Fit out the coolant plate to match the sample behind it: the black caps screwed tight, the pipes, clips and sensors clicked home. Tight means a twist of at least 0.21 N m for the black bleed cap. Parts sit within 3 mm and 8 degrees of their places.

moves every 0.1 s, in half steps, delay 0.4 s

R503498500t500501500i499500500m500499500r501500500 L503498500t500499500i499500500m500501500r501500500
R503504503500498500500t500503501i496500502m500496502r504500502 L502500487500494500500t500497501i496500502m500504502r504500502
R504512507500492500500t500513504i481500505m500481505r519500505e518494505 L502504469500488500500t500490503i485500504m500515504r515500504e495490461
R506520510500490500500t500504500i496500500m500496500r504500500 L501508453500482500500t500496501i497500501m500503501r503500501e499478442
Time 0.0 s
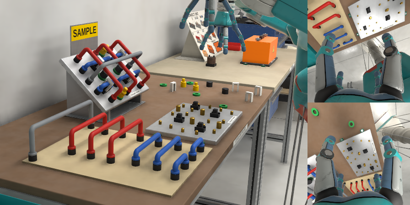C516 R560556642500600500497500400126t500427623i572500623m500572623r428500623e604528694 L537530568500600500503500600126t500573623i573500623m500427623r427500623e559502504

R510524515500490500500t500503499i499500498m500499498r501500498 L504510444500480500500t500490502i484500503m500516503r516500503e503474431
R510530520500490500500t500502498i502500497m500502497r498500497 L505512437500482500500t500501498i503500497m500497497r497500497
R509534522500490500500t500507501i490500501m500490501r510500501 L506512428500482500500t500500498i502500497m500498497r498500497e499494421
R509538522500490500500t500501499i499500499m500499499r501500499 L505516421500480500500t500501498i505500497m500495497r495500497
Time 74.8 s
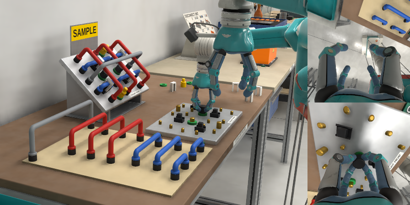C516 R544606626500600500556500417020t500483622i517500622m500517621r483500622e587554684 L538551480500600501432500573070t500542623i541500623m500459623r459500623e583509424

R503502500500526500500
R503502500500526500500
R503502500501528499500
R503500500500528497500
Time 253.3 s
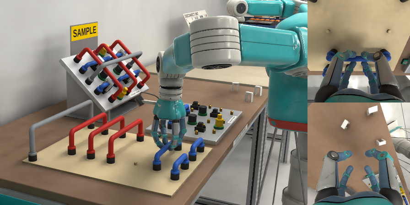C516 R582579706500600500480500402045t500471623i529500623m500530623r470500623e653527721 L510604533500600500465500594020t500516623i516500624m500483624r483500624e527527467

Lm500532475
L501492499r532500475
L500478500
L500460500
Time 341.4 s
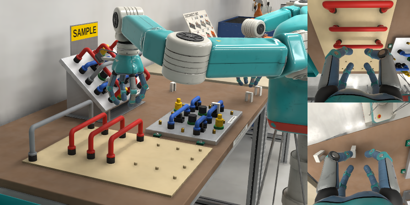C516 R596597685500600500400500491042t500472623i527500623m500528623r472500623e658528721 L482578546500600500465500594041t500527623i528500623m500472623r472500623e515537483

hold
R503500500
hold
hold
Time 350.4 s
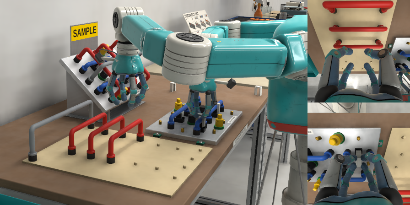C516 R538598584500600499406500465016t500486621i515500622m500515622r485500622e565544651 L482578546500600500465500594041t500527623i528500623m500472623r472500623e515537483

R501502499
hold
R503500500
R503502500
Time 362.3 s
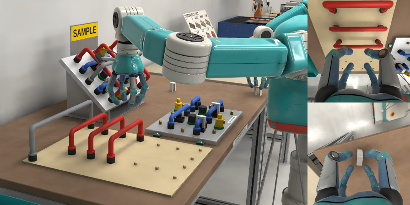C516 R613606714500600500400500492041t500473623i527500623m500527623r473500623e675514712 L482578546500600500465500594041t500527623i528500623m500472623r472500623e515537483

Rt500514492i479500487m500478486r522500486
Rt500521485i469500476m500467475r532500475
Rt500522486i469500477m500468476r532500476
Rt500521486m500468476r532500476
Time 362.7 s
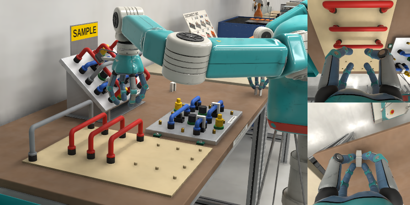C516 R614606713501600500400501495021t500483623i518500624m500517624r483500624e675514712 L482578546500600500465500594041t500527623i528500623m500472623r472500623e515537483

Rm500468475
hold
hold
R501494499
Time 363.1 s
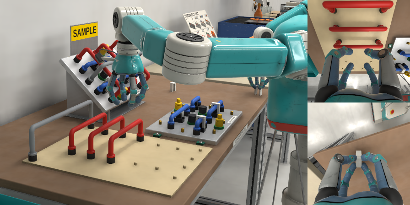C516 R614606713501600500400501495016t500486621i515500622m500515622r485500622e675514712 L482578546500600500465500594041t500527623i528500623m500472623r472500623e515537483

R501488499
R501480499
R500472500
R500466500
R500458500
R500450500
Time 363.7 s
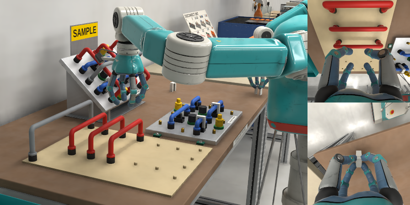C516 R614606713501600500400501495016t500486621i515500621m500515622r485500622e675514711 L482578546500600500465500594041t500527623i528500623m500472623r472500623e515537483

R499444499e518488484
R491444487500498500500
R480448475
R469462458500496500500
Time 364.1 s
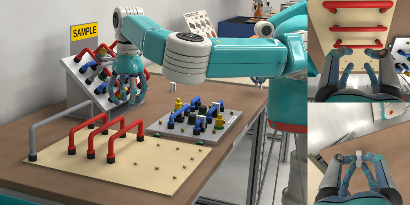C516 R613599713500600500400500495016t500486621i515500621m500515622r485500622e677511709 L482578546500600500465500594041t500527623i528500623m500472623r472500623e515537483

R458480446500494500500
R450492440500494500500
R446498436500494500500
R443498433499494501500
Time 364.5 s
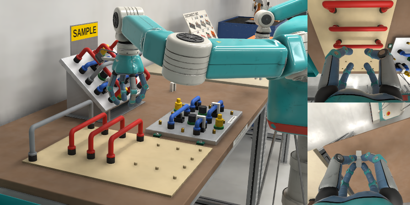C516 R611588711500600500400500494016t500486621i515500621m500515622r485500622e679510707 L482578546500600500465500594041t500527623i528500623m500472623r472500623e515537483

R443496430499494501500e417546536
R444494427500494500500
R441494424500494500500
R439498425500494500500
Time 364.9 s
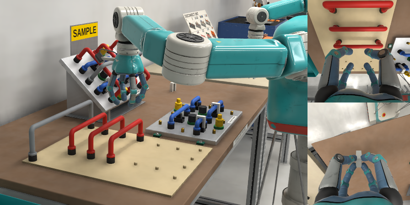C516 R601586699501600500401501489016t500486621i515500621m500515622r485500622e669517715 L482578546500600500465500594041t500527623i528500623m500472623r472500623e515537483

R439498425
R438498424500496503500
R437496420500494503500
R438496418500494500500
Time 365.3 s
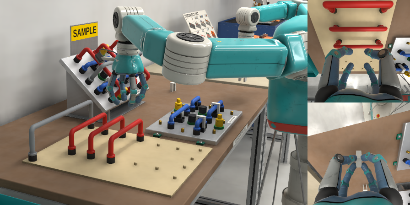C516 R586586681500600500401500484016t500486621i515500621m500515622r485500622e643530722 L482578546500600500465500594041t500527623i528500623m500472623r472500623e515537483

R438498418500494500500
R437498417499494501500
R438498418499494501500e403504442
R440496423500494500500
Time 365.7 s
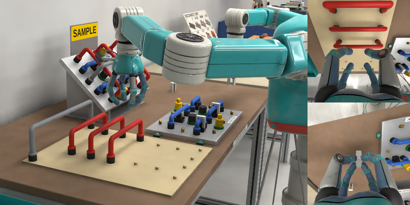C516 R574586667500600500402500481016t500486621i515500621m500515622r485500622e623536720 L482578546500600500465500594041t500527623i528500623m500472623r472500623e515537483

R441496427501494501500
R444496427500494500500
R445494429499494501500
R446496430500494503500t500519487i470501477m499468475r532501475
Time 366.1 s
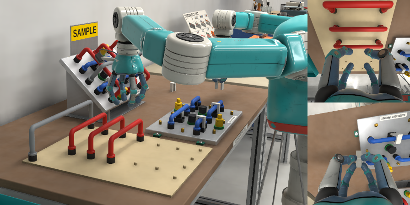C516 R558586648500600500403500476016t500486621i515500621m500515622r485500622e595539706 L482578546500600500465500594041t500527623i528500623m500472623r472500623e515537483

R448498432500494503500i470501477m499468475r532501475
R449498433499494501500i470501477m499468475r532501475
R451498439500494500500i470501477m499468475r532501475
R455496446500494500500i470501478m499468475r532501476
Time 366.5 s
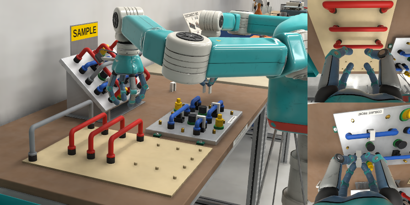C516 R545586633500600500404500472016t500486621i515500621m500515622r485500622e581539692 L482579546500600500465500594041t500527623i528500623m500472623r472500623e515537483

R458496449500494503500t500519488i470501478m499468475r532501476
R462496454500496503500i470501478m499468475r532501475
R466496458500496500500i470501478m499468475r532501475
R473500463i470501478m499468475r532501475
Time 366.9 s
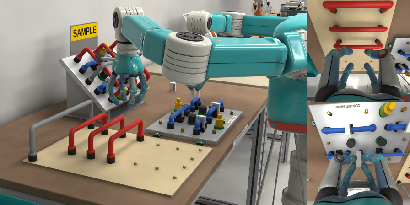C516 R534586619501600500405501468016t500486621i515500621m500515622r485500622e572539678 L482578546500600500465500594041t500527623i528500623m500472623r472500623e515537483

R478506469i470502478m499468475r532501475
R484510479500500503500i470502478m499468475r532502475
R492514488i470502478m499468475r532502475
R499512496i470502478m499468475r532502475
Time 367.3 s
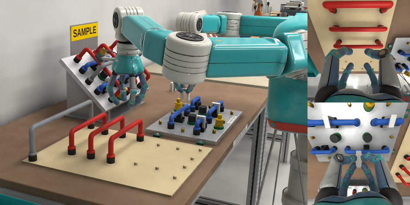C516 R526586611500600500406500465016t500486621i515500621m500515622r485500622e569538669 L482578546500600500465500594041t500527623i528500623m500472623r472500623e515537483

R501508499i470502478m499468475r532502475
Ri470502478m499468475r532502475
Ri470502478m498468475r532502475
Ri470502478m498468475r532502475
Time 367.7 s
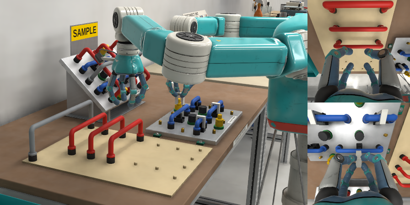C516 R522590606500600500406500465016t500486621i515500621m500515622r485500622e567540663 L482578546500600500465500594041t500527623i528500623m500472623r472500623e515537483

Ri470502478m498467475r532502475
Ri470502478m498467475r532502475
Ri470502478m498467475r532502475
R503496497i470502478m498467475r532502475
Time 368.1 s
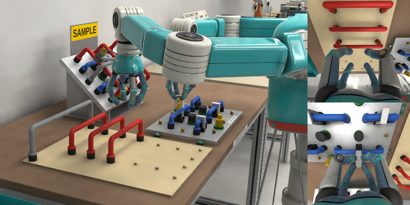C516 R522591606499600500406499465016t500486621i515500621m500515622r485500622e567540663 L482578546500600500465500594041t500527623i528500623m500472623r472500623e515537483

R504498496i470502478m498467475r532502475
R506500495i470502478m498467475r532502475
R506502498i470502478m498467475r532502475
R504502499i470502478m498467475r532502475
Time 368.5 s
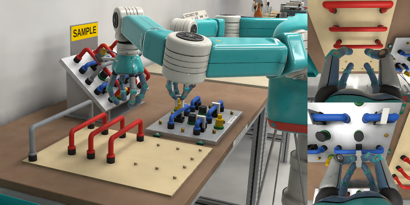C516 R522591606499600500406499465016t500486621i515500621m500515622r485500622e567540663 L482578546500600500465500594041t500527623i528500623m500472623r472500623e515537483

R501504501i470502478m498467475r532502475
R500506500i470502478m498467475r532502475
R500508500i470502478m498467475r532502475
R501508499i470502478m498467474r532502475
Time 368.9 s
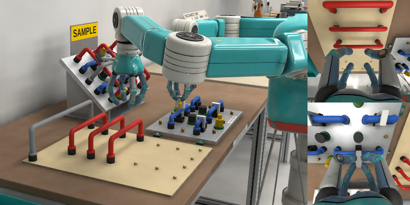C516 R523591605499600500406499465016t500486621i515500621m500515622r485500622e567541663 L482578546500600500465500594041t500527623i528500623m500472623r472500623e515537483

R501508499i470502478m498467474r532502475
R503508497i470502478m498467474r532502475
R501508499i470502478m498467474r532502475
R501506499i470502478m498467474r532502475
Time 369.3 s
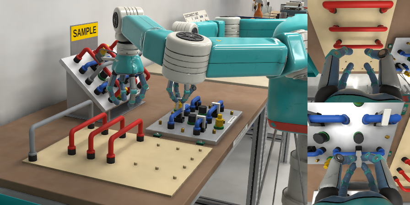C516 R523594606500600500406500465016t500486621i515500621m500515622r485500622e567542663 L482578546500600500465500594041t500527623i528500623m500472623r472500623e515537483

R501506499i470502478m498467474r532502475
R501508499i470502478m498467474r532502475
R503508500i470502478m498467474r532502475
R503504500i470502478m498467474r532502475
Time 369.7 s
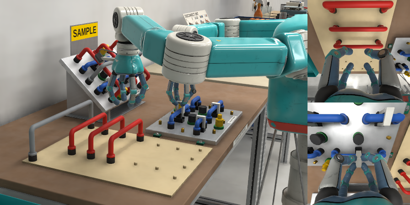C516 R523596605499600500406499465016t500486621i515500621m500515622r485500622e567544663 L482578546500600500465500594041t500527623i528500623m500472623r472500623e515537483

R503500497i470502478m498467474r532502475
R503500497i470502478m498467474r532502475
Ri470502478m498467474r532502475
Ri470502478m498467474r532502475
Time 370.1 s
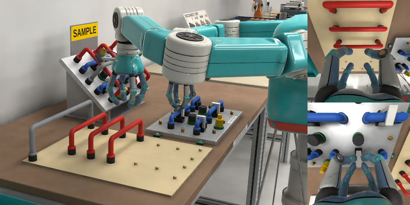C516 R523598605499600500406499465016t500486621i515500621m500515622r485500622e567545663 L482579546500600500465500594041t500527623i528500623m500472623r472500623e515537483

Ri470502478m498467474r532502475
Ri470502478m498467474r532502475
Ri470502478m498467474r532502475
R503498500i470502478m498467474r532502475
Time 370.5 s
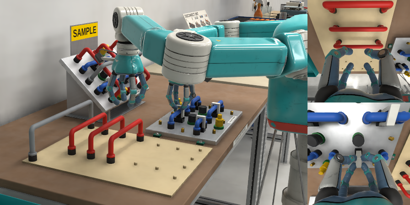C516 R523599605499600500406499465016t500486621i515500621m500515622r485500622e567545663 L482578546500600500465500594041t500527623i528500623m500472623r472500623e515537483

Ri470503478m498467474r532502475
R501500499t499518489i470503478m498467474r532502475
R501502499i470503478m498467474r532502475
R501502499i470503478m498467474r532502475
R503502500i470503478m498467474r532502474
Ri471503478m498467474r532502474
R503500500i471503478m498467474r532502474
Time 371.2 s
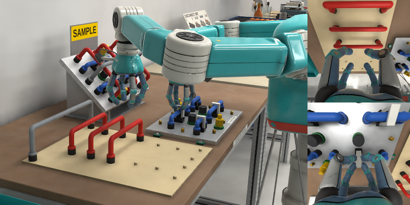C516 R523599605499600500406499465016t500486621i515500621m500515622r485500622e567546663 L482578546500600500465500594041t500527623i528500623m500472623r472500623e515537483

R503502500i471503479m498467474r532502475
Ri471503479m498467474r532503475
R503502500t499518489i471503479m498467474r532503475
Rt499518489i471503479m498467474r532503475
